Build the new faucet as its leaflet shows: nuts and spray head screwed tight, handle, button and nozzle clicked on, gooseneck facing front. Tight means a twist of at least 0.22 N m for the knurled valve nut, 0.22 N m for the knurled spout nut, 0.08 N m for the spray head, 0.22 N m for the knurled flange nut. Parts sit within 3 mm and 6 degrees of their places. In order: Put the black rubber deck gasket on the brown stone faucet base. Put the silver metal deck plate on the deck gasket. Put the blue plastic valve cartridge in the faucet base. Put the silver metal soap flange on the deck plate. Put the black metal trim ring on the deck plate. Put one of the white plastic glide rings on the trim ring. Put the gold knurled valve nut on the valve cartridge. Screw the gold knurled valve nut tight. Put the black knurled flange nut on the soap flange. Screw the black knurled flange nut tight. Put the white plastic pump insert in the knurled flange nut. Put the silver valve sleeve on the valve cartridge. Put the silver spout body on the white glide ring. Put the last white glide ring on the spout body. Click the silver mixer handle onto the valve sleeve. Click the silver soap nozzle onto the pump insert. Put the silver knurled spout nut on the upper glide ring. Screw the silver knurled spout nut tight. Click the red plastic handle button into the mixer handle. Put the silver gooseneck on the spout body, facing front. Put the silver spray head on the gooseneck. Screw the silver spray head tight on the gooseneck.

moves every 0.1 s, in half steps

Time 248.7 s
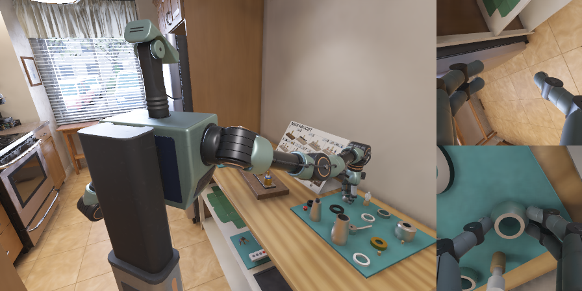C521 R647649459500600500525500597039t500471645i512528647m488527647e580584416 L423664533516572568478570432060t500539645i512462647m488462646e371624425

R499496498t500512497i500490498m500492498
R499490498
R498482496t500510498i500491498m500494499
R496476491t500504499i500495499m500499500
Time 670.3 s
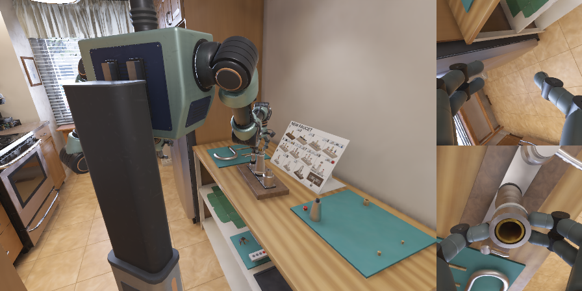C521 R554611513500600500429500429038t500472630i512527631m488527631e526558439 L423612533516572568478570432060t500539645i512462647m488462646e372571425

R501498497500508500500t500500499i500495500m500500499
R499500498500544500500t500501498i500498498m500497498
R499500498500582500500t500505497i500496497m500494497
R499498498502602499500t500508496i500495497m500492497
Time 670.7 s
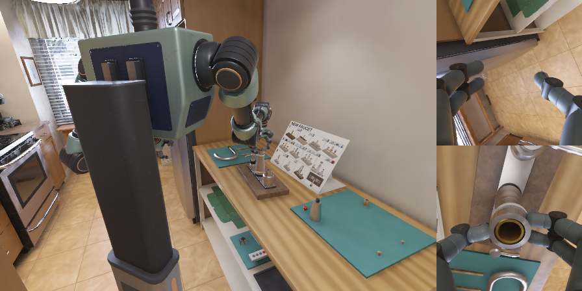C521 R553611513500600500412500453037t500472629i512525630m488526630e526558439 L423612533516572568478570432060t500539645i512462647m488462646e372571425

R501496497500606500500t500508497m500493498
R501496497500608500500t500508497i500494498m500493498
R501496497500608500500
R499498498502608499500
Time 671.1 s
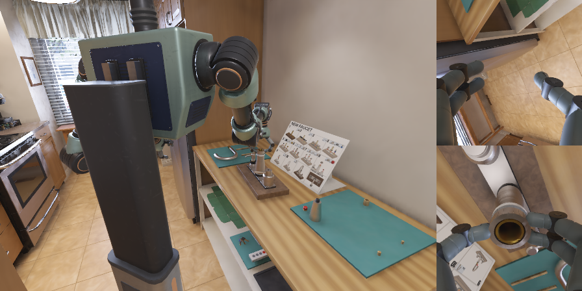C521 R553611513500600500402500517036t500473629i512525630m488526630e526558438 L423612533516572568478570432060t500539645i512462647m488462646e372571425

R499498498500608500500
R500498500500608500500
R500498500500608500500
R500498500500608500500
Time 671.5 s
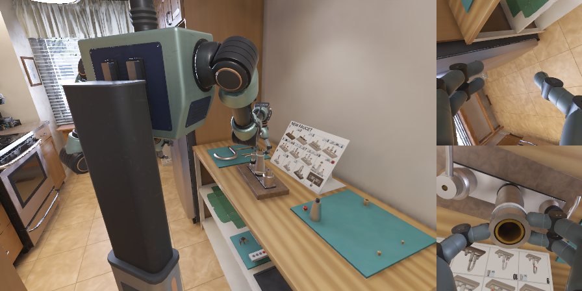C521 R553612513500600499442501582036t500473629i512525630m488526630e526558438 L423611533516572568478570432060t500539645i512462647m488462646e372571425

R502498499500606500500
R502498499500606500500
R501498497500608500500
R501498497500606500500
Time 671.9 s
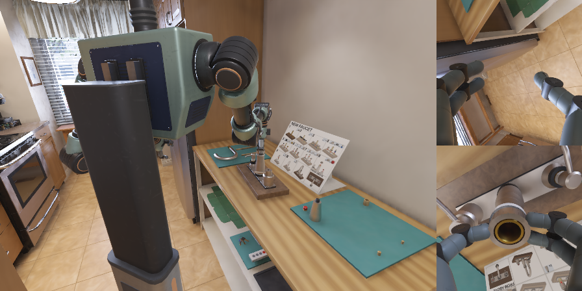C521 R553612513500600499524501597036t500473629i512525630m488525630e526558438 L423612533516572568478570432060t500539645i512462647m488462646e372571425

R501498497500608500500
R501498497500606500500
R501498497500608500500
R501498497500608500500
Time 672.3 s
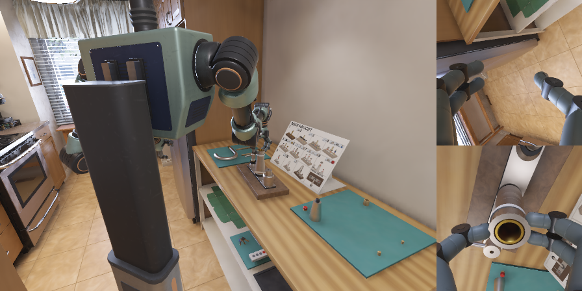C521 R553612513499600500585501553036t500473629i512525630m488525630e526558438 L423612533516572568478570432060t500539645i512462647m488462646e372571425

R501498497499610498500
R501498497499608498500
R502498499500608500500
R502498499502608499500
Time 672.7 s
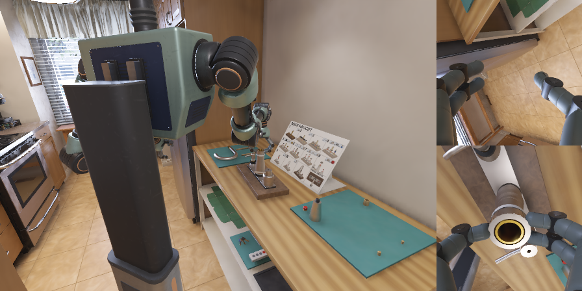C521 R553612513500600499599500488036t500473629i512525630m488525630e525558438 L423612533516572568478570432060t500539645i512462647m488462646e372571425

R501498497502608499500
R501498497500608500500
R501498497500608500500
R501498497500608500500
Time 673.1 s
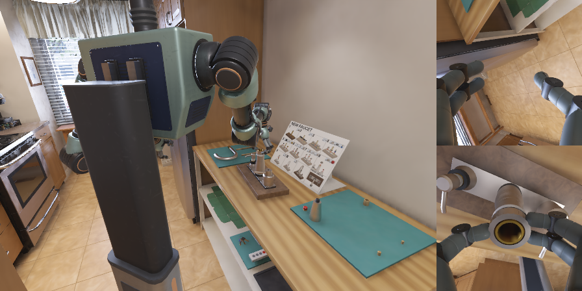C521 R554612513500600500555500417035t500473629i512525630m488526630e525558438 L423612533516572568478570432060t500539645i512462647m488462646e372571425

R501498497500602500500
R501498497500564500500
hold
R501498497500504500500
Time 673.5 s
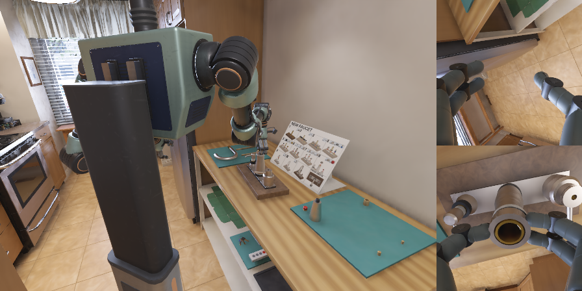C521 R554612513500600500510500401035t500473629i512525630m488526630e525558438 L423612533516572568478570432060t500539645i512462647m488462646e372571425

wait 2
Rt500506498i500496499m500495499
Rt500502500i500499500m500498500
Rt500499500i500501500m500501500
Rt500498500i500502500m500502500
Rt500496500i500503500m500503500
Rt500496500i500504500m500504500
R499498498t500495502i500506501m500505501
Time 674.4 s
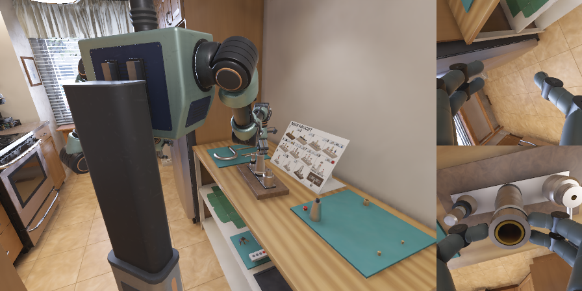C521 R554612513500600500510500400041t500470630i512527631m488528631e526558439 L423612533516572568478570432060t500539645i512462647m488462646e372571425

Rt500497501
hold
hold
R499498498500492500500
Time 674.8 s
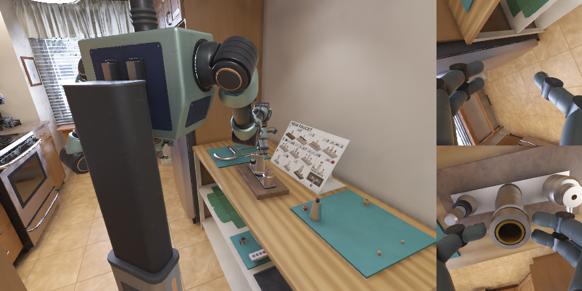C521 R554612513500600500510500400049t500466631i512532632m488532632e526558439 L423612533516572568478570432060t500539645i512462647m488462646e372571425

R501498497500458500500
R501498497500418500500
R500500496501396502500
R498500496501394502500
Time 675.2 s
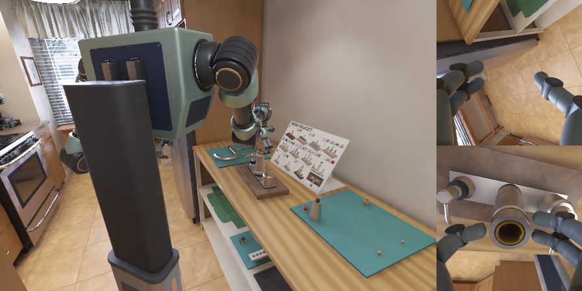C521 R554612513500600500556500417049t500466631i512532632m488533632e526558439 L423612533516572568478570432060t500539645i512462647m488462646e372571425

R499498498502396499500
R499498498502392499500
R499498498500392500500
R499498498500392500500
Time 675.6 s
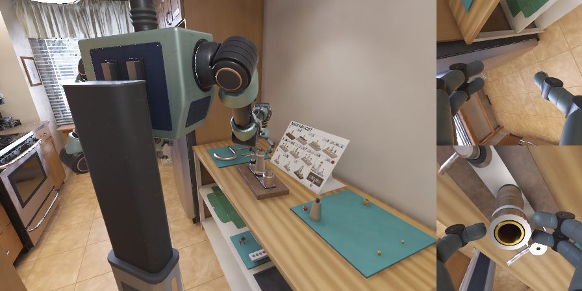C521 R553612513500600500598500479049t500466631i512532632m488533632e525558438 L423612533516572568478570432060t500539645i512462647m488462646e372571425

R501498497500394500500
R500498496500394500500
R500496496500394500500
R499496498500394500500
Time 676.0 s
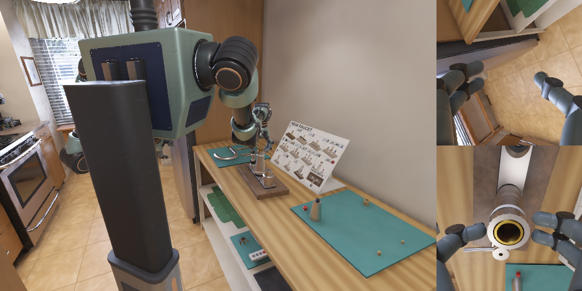C521 R553612513500600500585500552049t500466631i512532632m488533632e525558438 L423612533516572568478570432060t500539645i512462647m488462646e372571425

R499498498500392500500
R501498497500394500500
R501498497500392500500
R501498497500392500500
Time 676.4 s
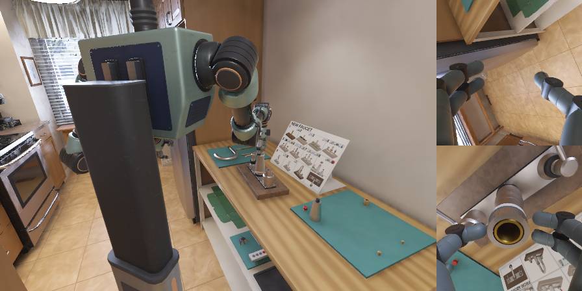C521 R553612513500600500524500597049t500466631i512532632m488533632e525558438 L423612533516572568478570432060t500539645i512462647m488462646e372571425

R501498497500394500500
R500498496500394500500
R501498497500394500500
R501498497500392500500
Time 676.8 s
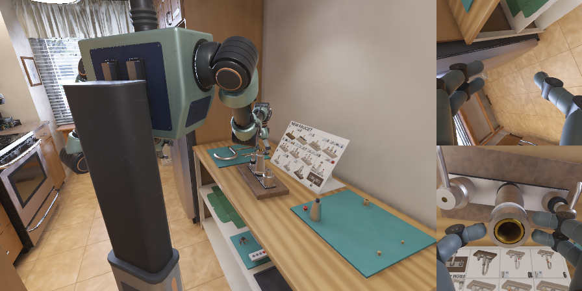C521 R553612513500600500450500587049t500466631i512532632m488533632e526558438 L423612533516572568478570432060t500539645i512462647m488462646e372571425

R501498497500392500500
R499498498500394500500
R499498498500394500500
R499498498500394500500
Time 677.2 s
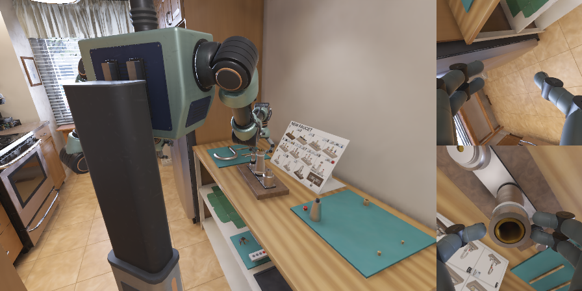C521 R554612513500600500404500527049t500466631i512532632m488533632e526558438 L423612533516572568478570432060t500539645i512462647m488462646e372571425

R498498496500392500500
R499498498500392500500
R501498497500394500500
R501496497500402500500
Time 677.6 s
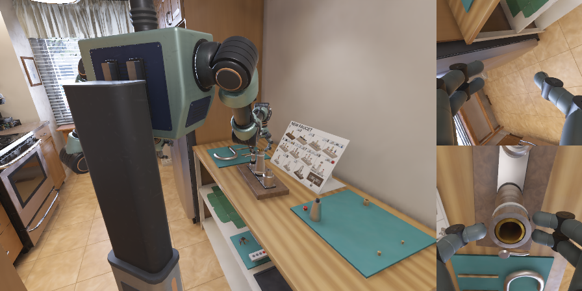C521 R554612513500600500412500452049t500466631i512532632m488533632e526558439 L423612533516572568478570432060t500539645i512462647m488462646e372571425

R501498497500436500500
R499498498
hold
hold
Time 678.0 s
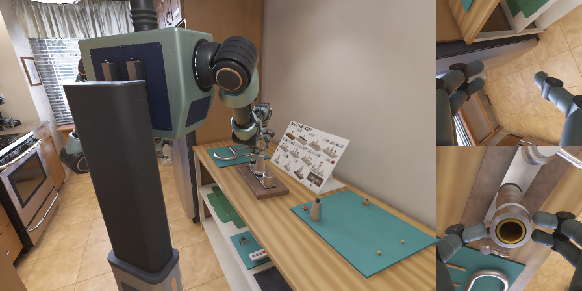C521 R554612513500600500429500429049t500466631i512532632m488533632e526558439 L423612533516572568478570432060t500539645i512462647m488462646e372571425

hold
Rt500504499i500496499m500496499
Rt500505499i500495499m500495499
hold
Rt500504500i500495500m500494500
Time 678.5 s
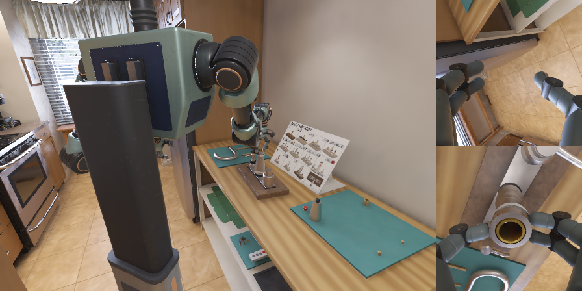C521 R554612513500600500429500430041t500471630i512528631m488528631e526558439 L423612533516572568478570432060t500539645i512462647m488462646e372571425

Rt500506500i500495500m500495500
Ri500500499m500495500
R501498497500506500500t500501499i500499499m500499499
R501498497500542500500t500503498i500496498m500497498
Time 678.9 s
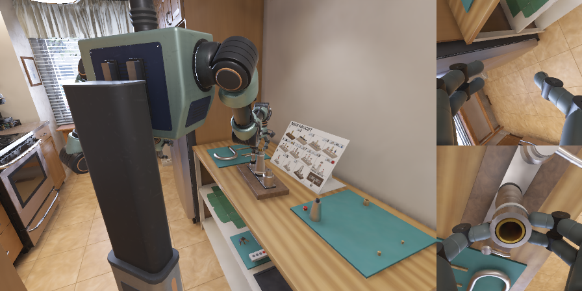C521 R554612513500600500426500433037t500473630i512528631m488526631e526558439 L423612533516572568478570432060t500539645i512462647m488462646e372571425

R499498498500582500500t500506497i500493498m500494497
R498498496500602500500t500505498i500494499m500495498
R498498496500608500500
R499498498500610500500t500506497i500494498m500495498
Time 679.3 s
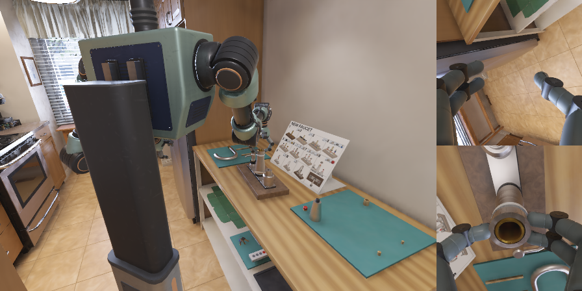C521 R553612513500600500401500489036t500473629i512526631m488525630e526558439 L423612533516572568478570432060t500539645i512462647m488462646e372571425

R499496498500606500500t500507497
R499496498502608499500t500508497i500493498m500494498
R499498498502608499500
R499498498500606500500
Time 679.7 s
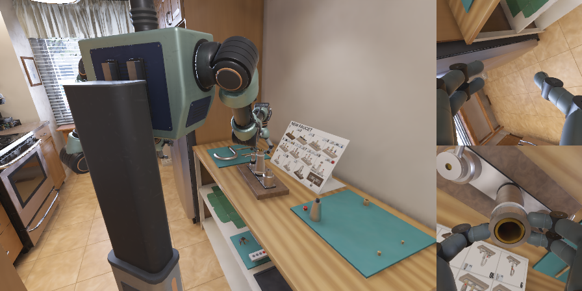C521 R554612513501600500427500568035t500473629i512526630m488525630e525558438 L423612533516572568478570432060t500539645i512462647m488462646e372571425

R499498498500608500500i500494498
R499498498500608500500
R499498498500608500500
R499498498500606500500
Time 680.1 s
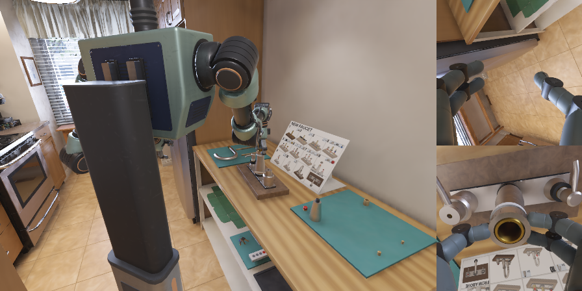C521 R554612513500600499486501599035t500473630i512526631m488524630e526558438 L423612533516572568478570432060t500539645i512462647m488462646e372571425

R499498498500608500500
R499498498502606499500
R499498498502610499500
R500498500500606500500
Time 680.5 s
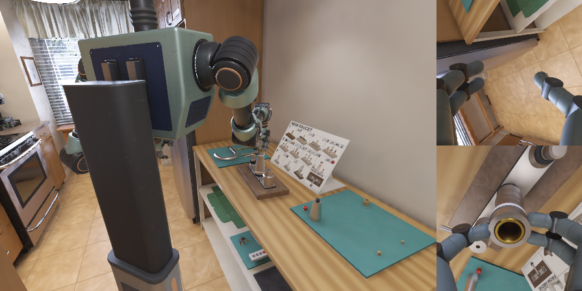C521 R553612513500600500567500574035t500473630i512526631m488525630e525558438 L423612533516572568478570432060t500539645i512462647m488462646e372571425

R500498500500608500500
R500498500500606500500
R500498500500606500500
R502498499500606500500
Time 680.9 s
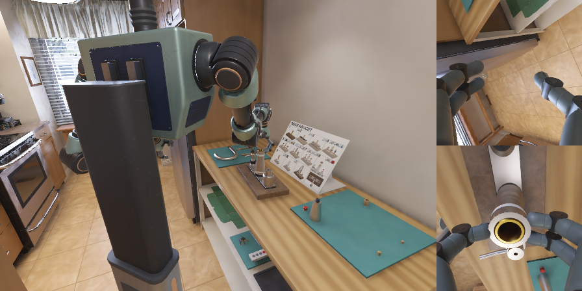C521 R553612513499600500600501507035t500473630i512526631m488525630e526558438 L423612533516572568478570432060t500539645i512462647m488462646e372571425

R502498499500606500500
R502498499500610500500
R502498499500606500500
R502498499499608498500
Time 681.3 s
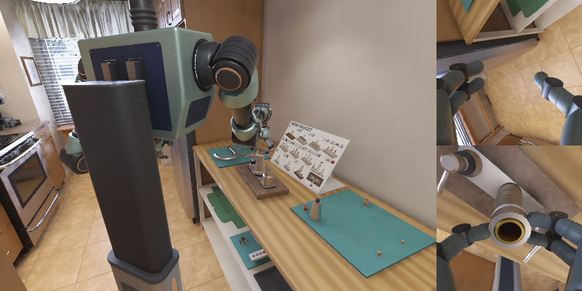C521 R553612513499600500576501435035t500473630i512526631m488525630e526558438 L423612533516572568478570432060t500539645i512462647m488462646e372571425

R504498498499608498500
R504498498500606500500
R504498498502602499500
R504498498500564500500
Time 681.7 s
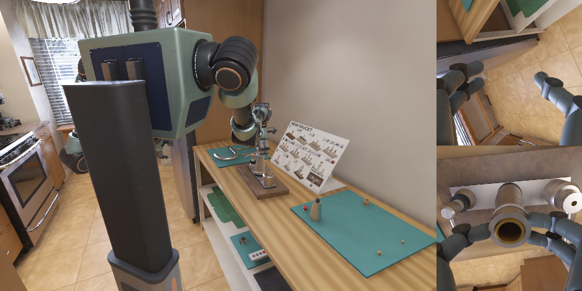C521 R553612513500600501514501401035t500473630i512526631m488525630e525558438 L423612533516572568478570432060t500539645i512462647m488462646e372571425

R504498498500526500500
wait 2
Rt500506498i500495499m500496499
Rt500502499i500498499m500498499
Rt500499500i500501500m500501500
Rt500498500i500502500m500502500
R503498497t500496500i500503500m500503500
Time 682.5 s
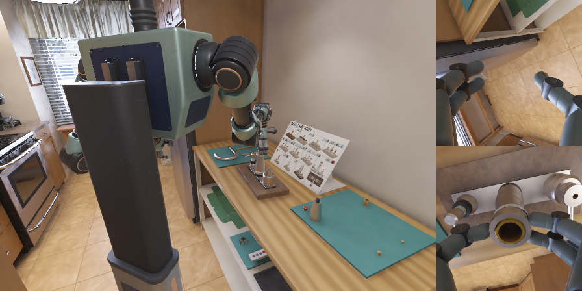C521 R553612513500600500509500400039t500471630i512528631m488527631e526558438 L423612533516572568478570432060t500539645i512462647m488462646e372571425

Rt500495501i500504500m500504500
Rt500495501i500505501m500507501
hold
R498498496500492500500i500502501m500503501
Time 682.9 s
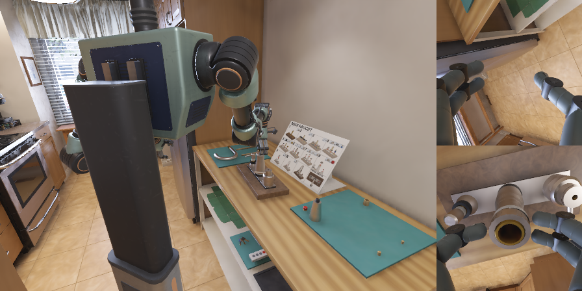C521 R554612513500600500510500400049t500466631i512533632m488533632e526558438 L423612533516572568478570432060t500539645i512462647m488462646e372571425

R501498497500456500500
R501498497500418500500
R501498497500398500500
R500500496500394500500
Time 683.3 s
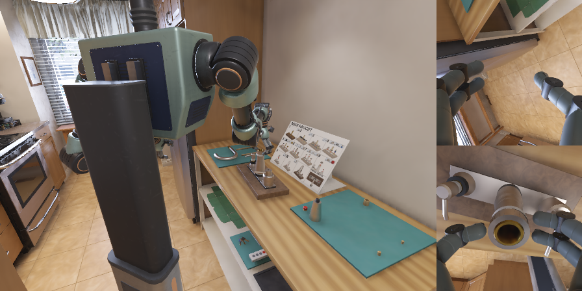C521 R554612513500600500562500422050t500466631i512533632m488533632e526558438 L423612533516572568478570432060t500539645i512462647m488462646e372571425

R498500496500392500500
R499498498500392500500
R499498498500392500500
R501498497500392500500
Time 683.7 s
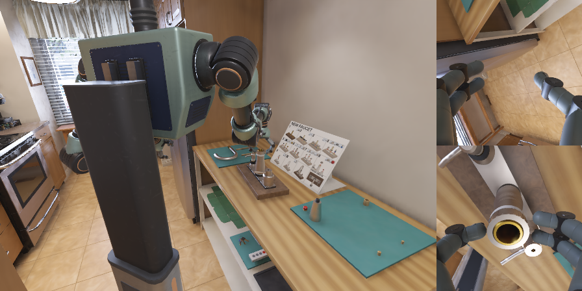C521 R554612513500600499599500488050t500466631i512533632m488533632e526558438 L423612533516572568478570432060t500539645i512462647m488462646e372571425

R501498497501392502500
R501498497501394502500
R501498497500392500500
R498498496502394499500
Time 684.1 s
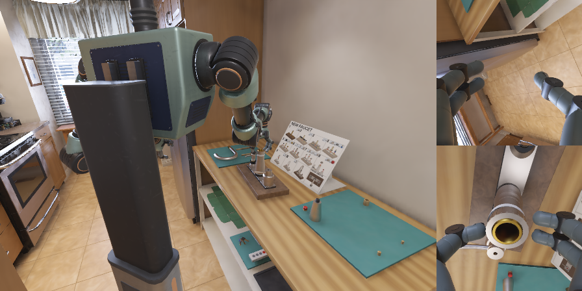C521 R554612513500600499580500560050t500466631i512533632m488533632e526558438 L423612533516572568478570432060t500539645i512462647m488462646e372571425

R498498496500392500500
R498498496500392500500
R500496500500392500500
R499498498500394500500
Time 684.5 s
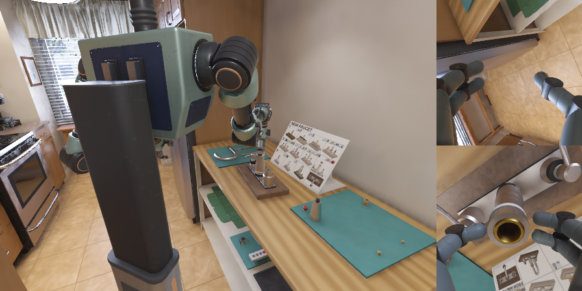C521 R554612513500600500514500599050t500466631i512533632m488533632e526558438 L423612533516572568478570432060t500539645i512462647m488462646e372571425

R501498497500392500500
R501498497500394500500
R501498497500394500500
R499498498500392500500
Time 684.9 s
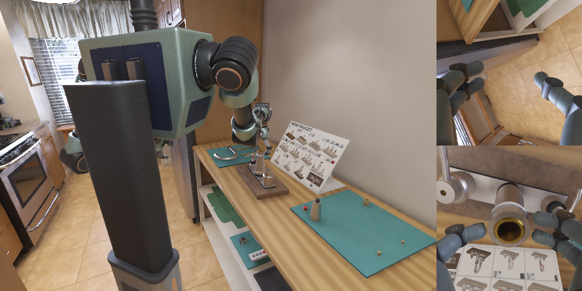C521 R554612513501600500441501581050t500466631i512533632m488533632e526558438 L423612533516572568478570432060t500539645i512462647m488462646e372571425

R499498498500392500500
R499498498500394500500
R501498497500394500500
R500498496500392500500
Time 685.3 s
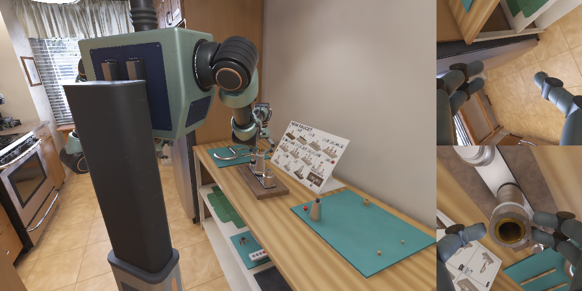C521 R554612513501600500402500518050t500466631i512533632m488533632e526558438 L423612533516572568478570432060t500539645i512462647m488462646e372571425

R501498497500394500500
R499498498500392500500
R499498498500392500500
R498498496500400500500
